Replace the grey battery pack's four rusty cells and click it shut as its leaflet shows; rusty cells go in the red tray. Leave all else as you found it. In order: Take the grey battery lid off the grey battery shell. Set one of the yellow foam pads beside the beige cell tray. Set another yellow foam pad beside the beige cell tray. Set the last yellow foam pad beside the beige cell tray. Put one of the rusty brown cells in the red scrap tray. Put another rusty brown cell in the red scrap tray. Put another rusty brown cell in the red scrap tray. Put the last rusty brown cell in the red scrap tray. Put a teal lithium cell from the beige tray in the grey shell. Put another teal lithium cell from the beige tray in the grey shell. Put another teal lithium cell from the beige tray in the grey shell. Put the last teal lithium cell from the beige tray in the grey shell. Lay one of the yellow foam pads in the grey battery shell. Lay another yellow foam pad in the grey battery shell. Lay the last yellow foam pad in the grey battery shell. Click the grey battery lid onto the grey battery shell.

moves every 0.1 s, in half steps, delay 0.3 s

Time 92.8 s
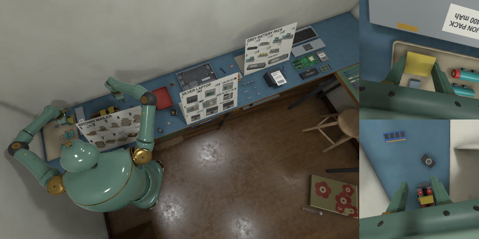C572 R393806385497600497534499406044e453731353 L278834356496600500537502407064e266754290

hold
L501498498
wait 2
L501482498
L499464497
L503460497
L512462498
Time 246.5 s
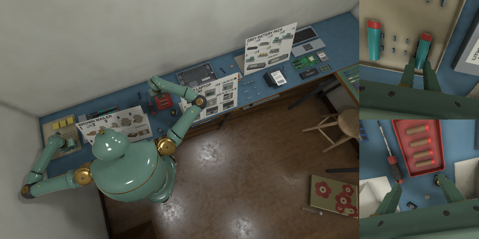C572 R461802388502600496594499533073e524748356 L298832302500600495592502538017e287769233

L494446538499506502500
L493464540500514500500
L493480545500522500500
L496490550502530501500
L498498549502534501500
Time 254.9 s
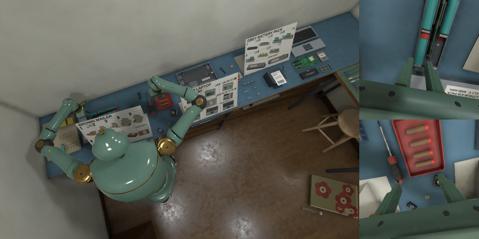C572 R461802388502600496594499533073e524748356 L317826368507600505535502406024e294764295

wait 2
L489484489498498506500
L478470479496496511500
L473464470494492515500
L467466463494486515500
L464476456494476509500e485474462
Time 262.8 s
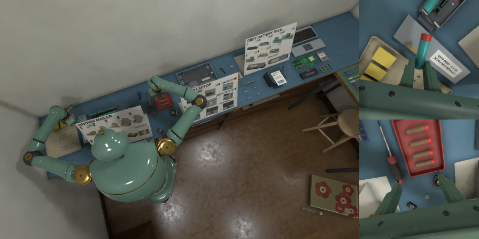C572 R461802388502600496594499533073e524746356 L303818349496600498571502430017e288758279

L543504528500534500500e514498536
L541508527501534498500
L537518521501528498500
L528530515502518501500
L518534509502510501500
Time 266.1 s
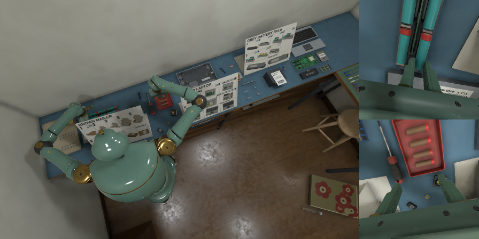C572 R461802388502600496594499533073e524746356 L320831360496600501536502407017e293765293

L500504500
hold
hold
hold
L500498500500500500515
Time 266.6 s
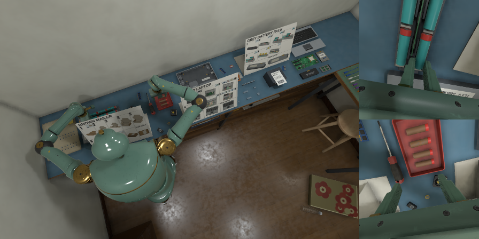C572 R461802388502600496594499533073e524746356 L320832360496600500536502407017e294766294

L500498500500500500505
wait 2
L501498498
L501492496
L501482496500500500505
L503470499
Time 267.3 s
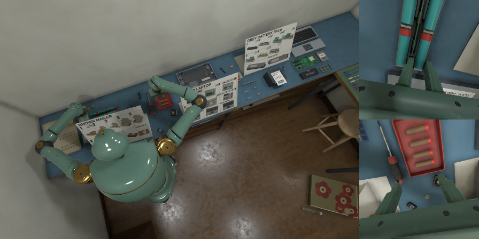C572 R461802388502600496594499533073e524746356 L320832360496600500536502407022e294766294

L493460506500500500518
L479452515
L477460515
L488480508
hold
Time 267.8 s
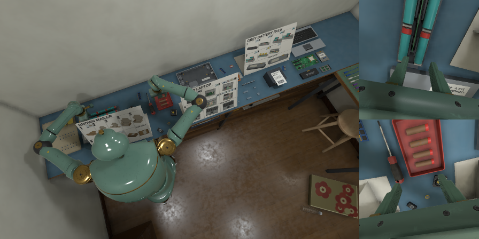C572 R461802388502600496594499533073e524746356 L318823361496600500536502407045e294761294

hold
hold
hold
L484500496500500500505
L466500493500500500506
L445500491500498500500
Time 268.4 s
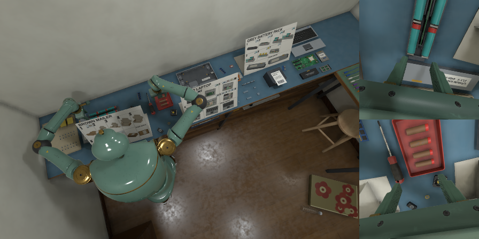C572 R461802388502600496594499533073e524746356 L316821363496600500536502407045e294760294

L428500491500498500504
L420500490
L421500488502500501504
L422498486
L424500485500498500503
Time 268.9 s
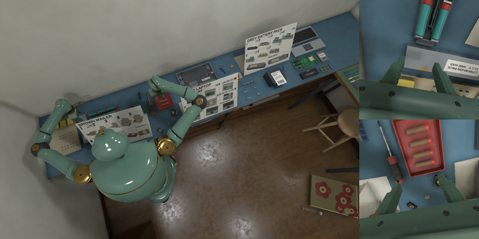C572 R461802388502600496594499533073e524746356 L298821361496600500536501407059e291762289

L432510486e495502490
L447522488
L467530491501500503500
L481532493
L491518494
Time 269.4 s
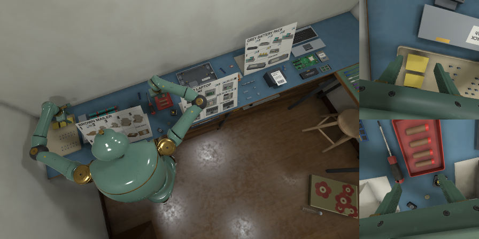C572 R461802388502600496594499533073e524747356 L280825358496600500537501407062e289764285

L497504497
hold
hold
L503506499500500500503
L505514498500500500496
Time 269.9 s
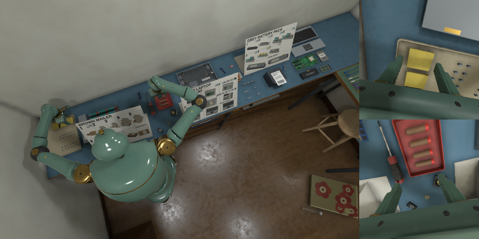C572 R461802388502600496594499533073e524747356 L278828357496600500537502407062e289766284

L505516498500498500496
L504512500
L504512501
L502512501
L500508500500500500496
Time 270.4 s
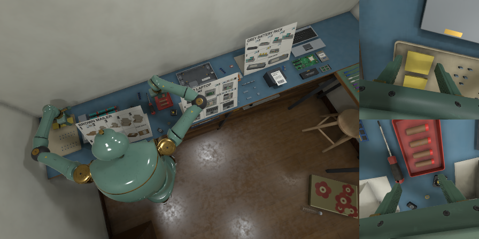C572 R461802388502600496594499533073e524747356 L279831357496600500538502408065e289768284

hold
hold
L501498498500500500496
hold
L501498498500500500496
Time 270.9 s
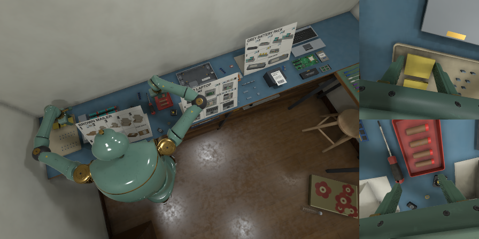C572 R461802388502600496594499533073e524747356 L279833357496600500538502408053e289769285

hold
L500500500500500500496
L500500500
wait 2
L503482499
L506464500
L516448504
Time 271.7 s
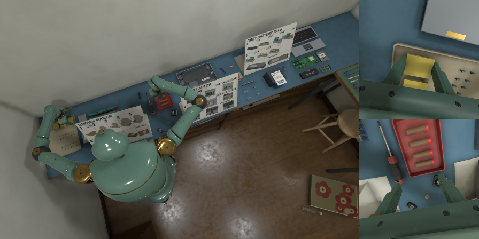C572 R461802388502600496594499533073e524747356 L279833357496600500538502408050e289769285

L531440510
L546454514
L557472514500502500500
L565486510
L570494508e508486514
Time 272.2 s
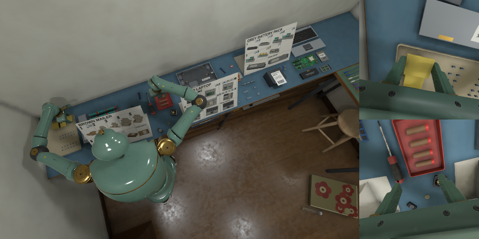C572 R461802388502600496594499533073e524746356 L284822359495600500538502408050e290763286

L572496509499502497500
L575496512
L577500511500502500500
L575506510
L568518512500502500500
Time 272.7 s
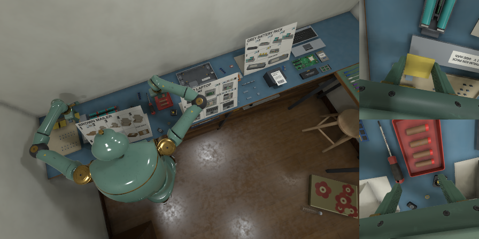C572 R461802388502600496594499533073e524746356 L303819361496600500537502407050e292760290

L557528514
L542532512
L529526507
L514514501
L504504500
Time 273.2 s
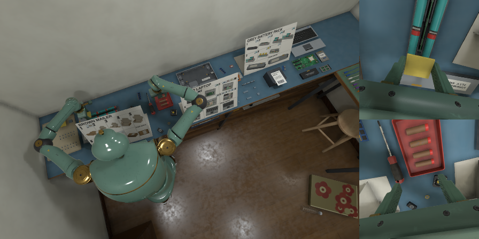C572 R461802388502600496594499533073e524746356 L323825365495600500535502407050e297762298

hold
hold
L500500500
L501504503
L501506503
L501508503
